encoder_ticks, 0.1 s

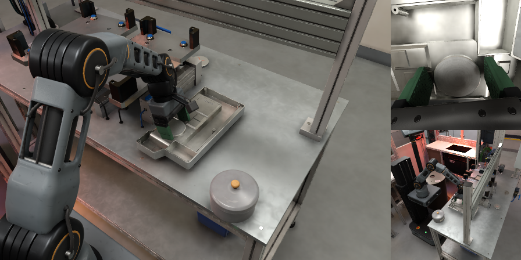R joints -14 34 98 -20 54 -68, 525 65 58, 0 -28 -96, -100 -7 2, 80. Torso joints 455. Camera 0 -375 750, 57 40 -72, 57 -82 0
1888,2430,3163,1826,2661,1279,80,455

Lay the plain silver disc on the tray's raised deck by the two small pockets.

1888,2428,3162,1826,2663,1278,80,455
